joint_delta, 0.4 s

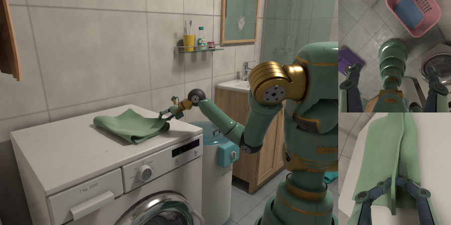R joints -19 -5 124 126 37 -76 133, -167 -503 896, -14 -83 -54, -62 50 -60, 1, tips 0 -7 95, 0 5 95. L joints 100 18 -69 102 -82 111 -4, 358 -3 1022, 0 0 -100, 0 -100 0, 83, tips 0 50 96, 0 -49 97. Torso joints 311. Camera 711 -394 1204, -95 -8 -30, -7 100 -3

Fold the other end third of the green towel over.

R502493503498505507494499t500524482i500469471
